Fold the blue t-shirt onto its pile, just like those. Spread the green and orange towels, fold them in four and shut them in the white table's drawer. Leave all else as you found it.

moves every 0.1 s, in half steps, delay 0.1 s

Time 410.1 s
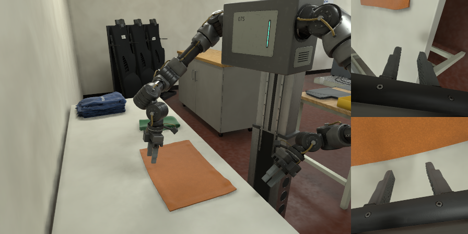C522 R469642483483598493537500407056e486567548 L582647445431569481567572518030e651573408

L498500501
L495504507504498500500
L487508518511494499500
L477512530517490498500
L468516543525486496500
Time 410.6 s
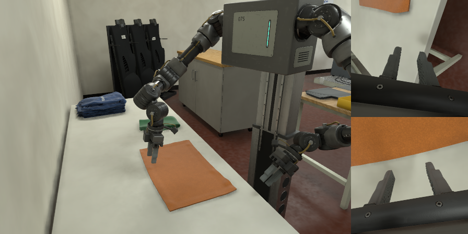C522 R469642483483598493537500407056e486567548 L581648447431570482567571522030e651574408

L459518557531482495500
L453520567535476493500
L448518574537472490500
L443514581541468488500
L440508585541466488500
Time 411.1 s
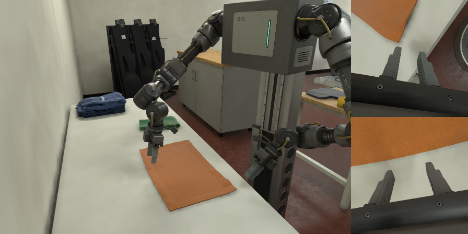C522 R469642483483598493537500407056e486567548 L568653464438578491562555557030e641582414

L439502587540462486500
L438494585538460483500e436532546
L439486583534456483500e430528547
L438478577530454485500e428524552
L442470570527452486500e434520556
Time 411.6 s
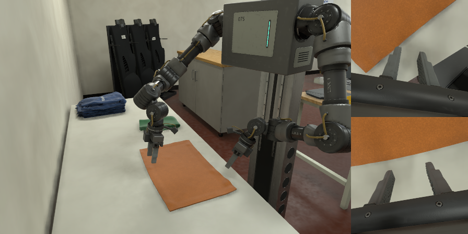C522 R469642483483598493537500407056e486567549 L552652486451587499539523589030e625591426

R500500500 L447464563522452486500e437518557
L449460555519452488500e440514558
L452456547513452491500e443510556
L456454538512454492500e449506555
L462454531509458495500e457504551
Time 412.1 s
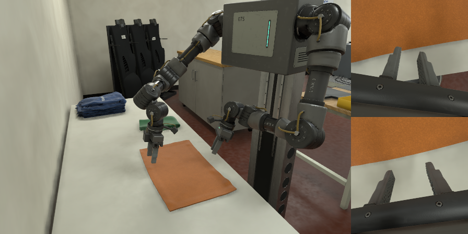C522 R469642483483598493537500407056e486567548 L538642501461592495498505600030e607594441

L469456527507462496500e461502547
L473462518504468500500e465498536
L478468514503474501500e471498531
L484474508501480502500e476498523
L489480505500486500500e484498517
